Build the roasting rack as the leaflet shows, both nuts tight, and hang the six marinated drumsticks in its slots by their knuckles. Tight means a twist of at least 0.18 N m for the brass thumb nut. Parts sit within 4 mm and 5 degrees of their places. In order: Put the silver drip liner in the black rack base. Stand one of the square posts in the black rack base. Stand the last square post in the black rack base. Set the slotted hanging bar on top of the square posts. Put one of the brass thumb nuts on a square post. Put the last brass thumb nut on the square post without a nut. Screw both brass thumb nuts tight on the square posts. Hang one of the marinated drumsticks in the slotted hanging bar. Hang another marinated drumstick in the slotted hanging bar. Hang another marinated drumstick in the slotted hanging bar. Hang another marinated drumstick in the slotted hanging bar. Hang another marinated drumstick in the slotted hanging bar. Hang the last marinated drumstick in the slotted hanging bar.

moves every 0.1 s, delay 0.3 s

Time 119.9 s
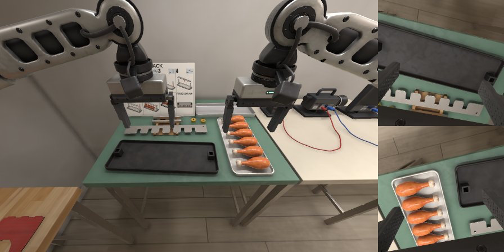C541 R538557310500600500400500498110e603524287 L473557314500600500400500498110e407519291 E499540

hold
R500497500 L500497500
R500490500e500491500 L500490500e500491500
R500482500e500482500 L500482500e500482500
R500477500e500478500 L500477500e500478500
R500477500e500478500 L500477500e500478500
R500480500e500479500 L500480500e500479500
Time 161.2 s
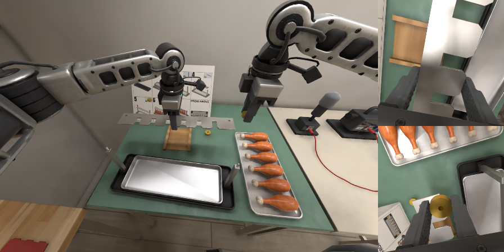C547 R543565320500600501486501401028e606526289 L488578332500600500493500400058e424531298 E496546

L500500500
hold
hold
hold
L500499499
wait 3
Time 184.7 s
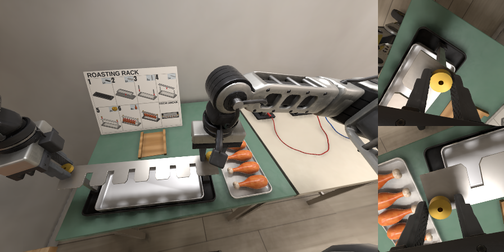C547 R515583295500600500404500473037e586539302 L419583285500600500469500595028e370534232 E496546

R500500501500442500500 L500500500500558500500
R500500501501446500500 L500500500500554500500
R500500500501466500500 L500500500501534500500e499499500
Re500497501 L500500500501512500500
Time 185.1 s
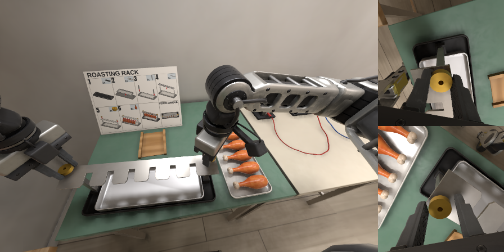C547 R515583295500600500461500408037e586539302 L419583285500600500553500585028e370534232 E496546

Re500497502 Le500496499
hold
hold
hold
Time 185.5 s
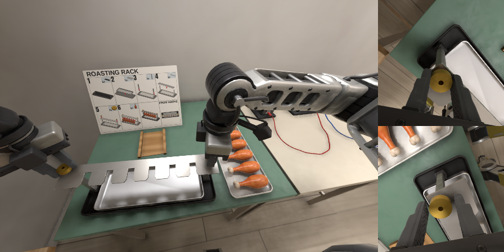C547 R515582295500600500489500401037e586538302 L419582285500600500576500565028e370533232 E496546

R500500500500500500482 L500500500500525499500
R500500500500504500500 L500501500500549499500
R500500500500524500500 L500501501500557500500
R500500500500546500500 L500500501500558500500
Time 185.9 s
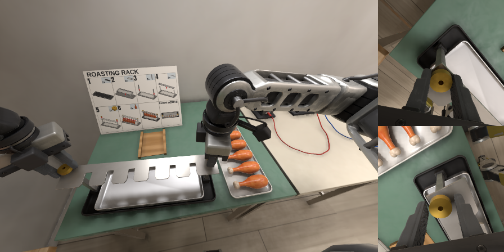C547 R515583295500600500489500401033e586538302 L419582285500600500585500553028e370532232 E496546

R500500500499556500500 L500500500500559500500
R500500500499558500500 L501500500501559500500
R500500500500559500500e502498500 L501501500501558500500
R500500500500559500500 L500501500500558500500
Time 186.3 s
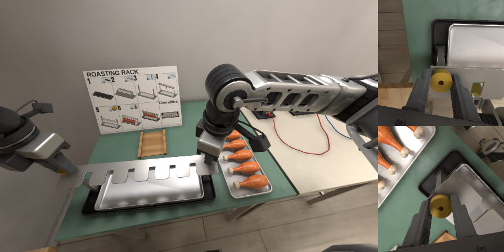C547 R515583295500600500437500423027e586538302 L419582285500600500595499468028e370532232 E496546

R500500500499558500500 L500500500500558500500
R500500500499558500500 L500500500500558500500
R500500499500559500500 L500500500500559500500
R500500499500559500500e501499500 L500501500500559500500
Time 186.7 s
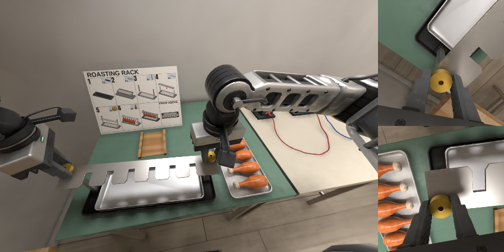C547 R515583295500600500400500501027e586538302 L419582285500600500536500407028e370533232 E496546

R500500500499558500500 L500501500500558500500
R500500500499558500500 L500500500500558500500
R500500500499558500500 L500500500500558500500
R500500499499558500500 L500500501501559500500
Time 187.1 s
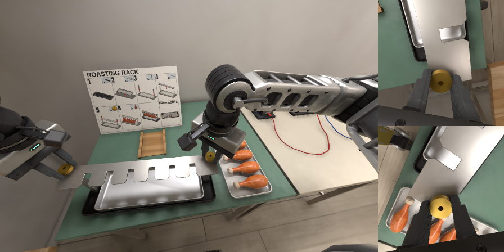C547 R515583295500600500438500578027e586538302 L419582285500600500450500413027e370533232 E496546

R499500499499559500500e499497501 L500500501501559500500
R499500500499559500500 L500500501501558500500e499498500
R500500500499558500500 L500500500500558500500
R500500500500558501500 L500501500500554500515
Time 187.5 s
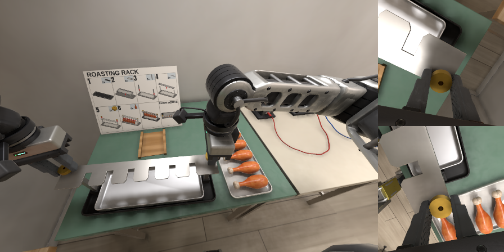C547 R515582295500600500522500598027e586537302 L419581285500600500401500485027e370533233 E496546

R500500499500558501500 L500500500500534500510
R499500500499559500500 L500500500500508500500
R499500500499559500500 L500500500500477500500
R499500500500558501500 L500500500500453500500
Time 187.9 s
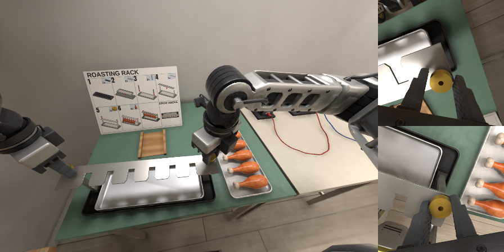C547 R515583295499600501589500545027e587538302 L419583285500600500416500554037e370533232 E496546

R500500500500558501500 L500500500500443500500
R500500500499558500500 L500500500500442500500
R500500500499559500500 L500500500500442500500
R500500500500555500514 L500500500500442500500
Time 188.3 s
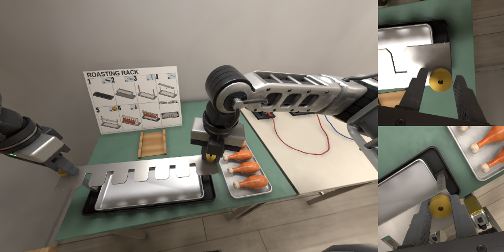C547 R515583295500600501591501459027e586538302 L419583285500600500400500500037e370533233 E496546

R500500500500534500510 L500500500500442500500
R500500500499507500500 L500500500500442500500
R500500500500477500500 L500500500500441500500
R500500500500453500500 L500500500500441500500
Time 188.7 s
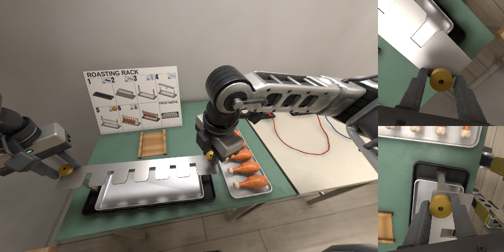C547 R515583295500600501540501408027e586539302 L419583285500600500445500416037e370533233 E496546

R500500500500443500500e502497500 L500500500500442500500
R500500500500442500500 L500500500500442500500
R500500500500442500500 L500500500500442500500
R500500500500442500500 L500500500500442500500
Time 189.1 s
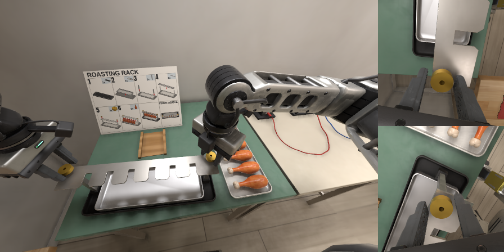C547 R515583295499600500589501455037e587538302 L419582285500600500531499405037e370533233 E496546

R500500500500442500500 L500500500500442500500
R500500500501441500500 L500500500500441500500
R500500500501441501500e500500501 L500500500500441500500e500494499
R500500499500442500500 L500500500500442500500
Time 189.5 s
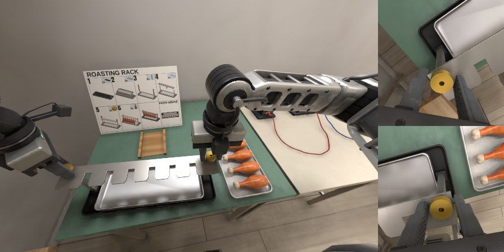C547 R515583295500600500591500540037e586538302 L419582285501600500593499464037e370534232 E496546

R500500500500442500500 L500500500500442500500
R500500500500442500500 L500501499499442500500
R500500500500442500500 L500500500500441500500
R500500500500442500500 L500500500500441500500
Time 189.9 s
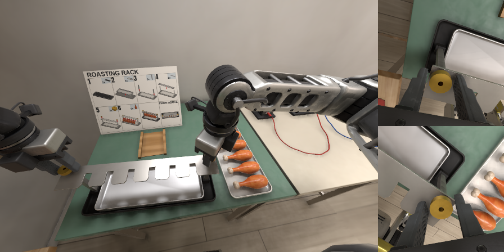C547 R515583295500600500526500597037e586538302 L419583285501600500587499550037e370532232 E496546

R500500500500442500500 L500500500499442500500
R500500500500441500500 L500500500499442500500
R500500500500441500500 L500500500500442500500
R500500500500442500500 L500500500500446500482
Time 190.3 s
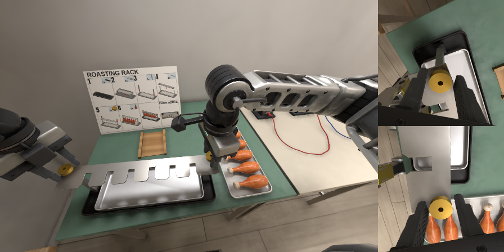C547 R515583295500600500451500587037e586539302 L419583285501600500527500596037e370533232 E496546

R500500500500442500500 L500500500500466500500
R500500500500442501500 L500500500500492500500
R500500500500442501500e500497500 L500500500500523500500
R500500500501442500500e501497502 L500500500500547500500e500498501
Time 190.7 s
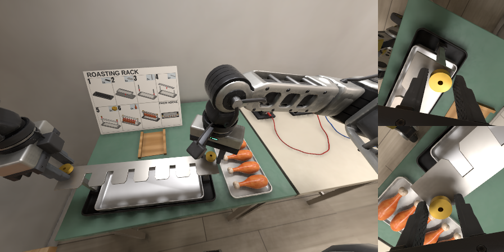C547 R515583295500600500401500517037e586539302 L419583285500600501456500590027e370533232 E496546

R500500500501442500500 L500500500500557500491
R500500500500441500500 L500500500500559500500
R500500500500441500500 L500500500501558501500
R500500501500446500482 L500500501501558500500
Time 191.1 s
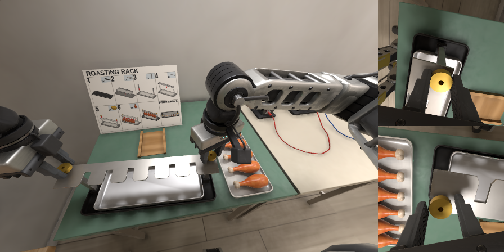C547 R515582295499600500425500434037e587538302 L419582285501600500511500599027e370532232 E496546

R500500500500467500500 L500500501500559500500
R500500500500493500500 L500500501501559500500
R500500500500523500500 L500500500501558500500
R500500500500546500500 L500500500500558500500
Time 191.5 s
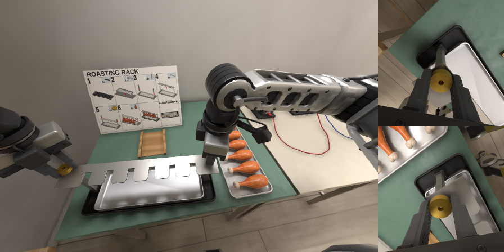C547 R515582295500600500488500401028e586538302 L419582285500600500584500554027e370532232 E496546

R500500500500556500500e501498500 L500500500500558500500
R500500500500554500500 L500500500500554500500
R500500499500534500500 L500500500501534500500
R500500500499512500500 L500500500500512500500
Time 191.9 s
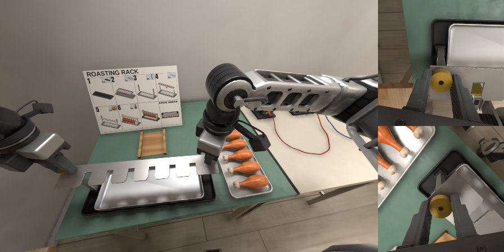C547 R515582295500600500436500423028e586538302 L419582285500600500595500469027e370532232 E496546

R500500500 L500500501500502500500
R500500500500500500500
L500500500
R500500500500504500500 L500500500501504500500
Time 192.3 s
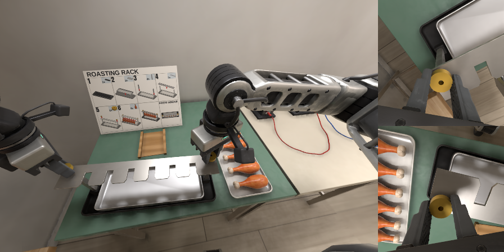C547 R515583295500600500416500446028e586538302 L419582285500600499581499442027e370533232 E496546

R500500500500525500500 L500500500501525500500
R500500500500547500500 L500500500500546500500
R500500500499556500500 L500500500500556500500
R500500500499557500500 L500500500501558500500
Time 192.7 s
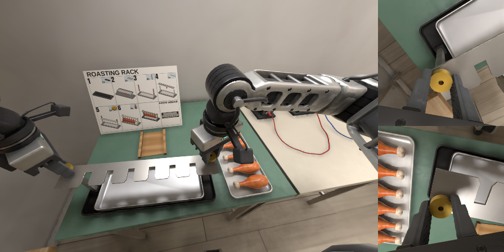C547 R515583295500600500408500460028e586538302 L419582285500600500571500429027e370533232 E496546

R500500500500558500500 L500500500501558500500
R500500499500559500500 L500500501500559500500
R500500500500559500500 L500500501500559500500
R500500500499558500500 L501500500501558499500
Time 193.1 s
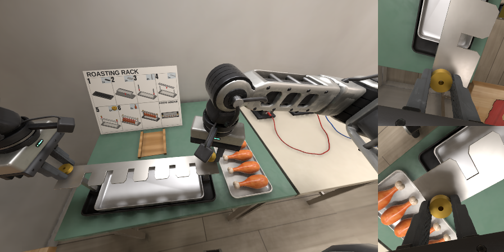C547 R515583295500600500410500544028e586539302 L419582285500600500492500400027e370533232 E496546

R500500500499558500500e500497500 L501500500501558499500
R500500500499558500500 L501500501501558500500
R500500500499558500500 L500500501500558500500
R500500500499559500500 L500500500500559499500
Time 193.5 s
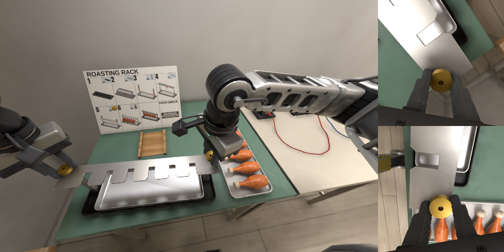C547 R515583295500600500477500597028e586539302 L419582285500600500418500443027e370533232 E496546

R500500499500559500500 L500500500500559499500
R499500499500558500500 L501500500500554500515
R499500500499558500500 L501500500500534500510
R500500500499558501500 L500500500500508500500
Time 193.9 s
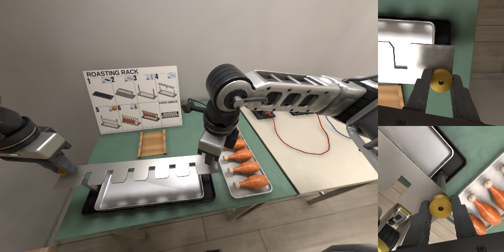C547 R515583295500600500562500579028e587539302 L418582285500600500404500529027e370533232 E496546

R500500500500558500500 L499500500500477500500
R499500500500559500500e499498501 L500500500500453500500
R500500500500559500500 L500500500500443500500e499498498
R500500500500558500500 L500500500500442500500
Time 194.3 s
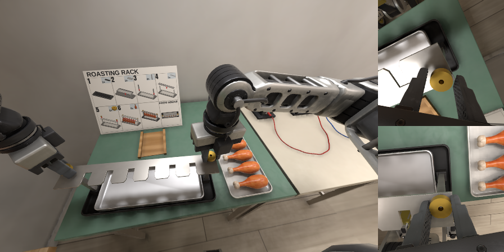C547 R515583295499600500600501503028e586540302 L419582285500600500409500542037e370533233 E496546

R500500500499558500500 L500500499500442500500
R500500500499555500515 L500500500500441500500
R500500500500534500510 L500500500500441500500
R500500500500507500500 L500500500500442500500
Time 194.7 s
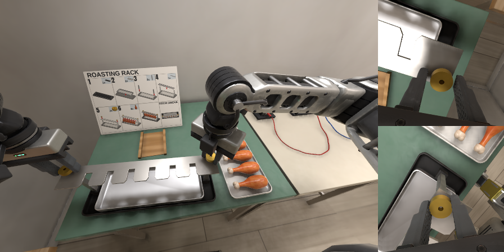C547 R515583295500600500565501424028e586539302 L419583285500600500409500458037e370534233 E496546

R500500500500477500500 L500500500500442500500
R500500500500454500500 L500500500500442500500
R500500500500444500500 L500500500500442500500
R500500500500442500500 L500500500500442500500
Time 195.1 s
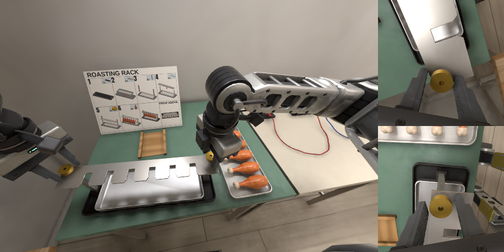C547 R515583295499600500553501415038e586539302 L419583285500600500476500403037e370534232 E496546

R500500500500441500500 L500500500500441500500
R500500500501441500500 L500500500500441500500
R500500500501442500500 L500500500500442500500
R500500500500442500500 L500500500500442500500
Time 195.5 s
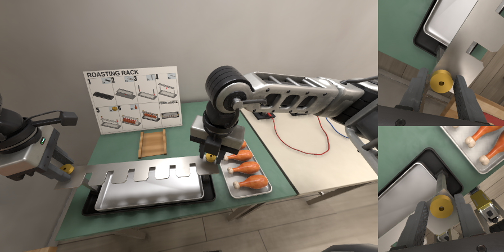C547 R515583295499600500599500486038e586540302 L419583285500600500561500420037e370534232 E496546

R500500500500441500500 L500500500500442500500
R500500500500441500500 L500500500500442500500
R500500500500442500500e500500501 L500500500500442500500e500496500
R500500500500442500500 L500500500500442500500
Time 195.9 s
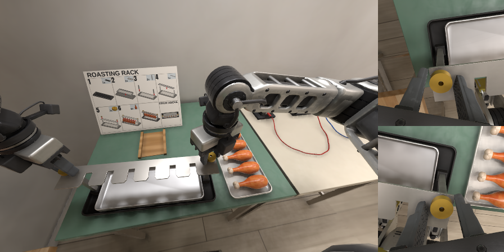C547 R515583295500600500565500576038e586540302 L419583285501600500600499508037e370534232 E496546

R500500500500442501500 L500499500500442500500
R500500500500442501500 L500500500499441500500
R500500500501442500500 L500500500499441500500
R500500500501442500500 L500500500500442500500
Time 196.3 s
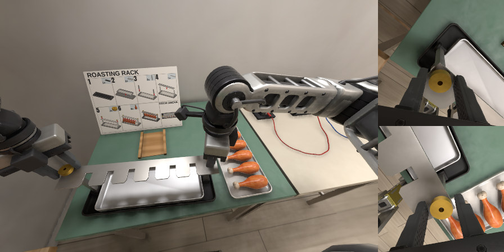C547 R515583295500600500493500600038e586540302 L419583285501600501566499575037e370533232 E496546

R500500500500441500500 L500500500500442500500
R500500500500441500500 L500500500500446500482
R500500500500442500500 L500500500500466500500
R500500500500442500500 L500500500500492500500
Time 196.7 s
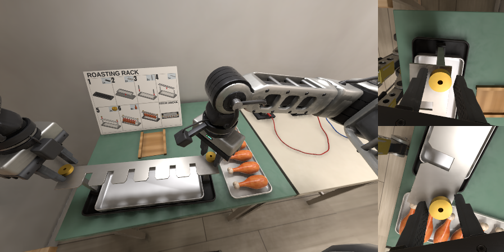C547 R515583295500600500412500548038e586540302 L419583285500600500473500596037e370533232 E496546

R500500500500442500500 L500501500500523500500
R500500500501442500500 L500501500500547500500
R500500500501442500500 L500501500500557500500
R500500500500442500500e501496500 L500501500500559500500
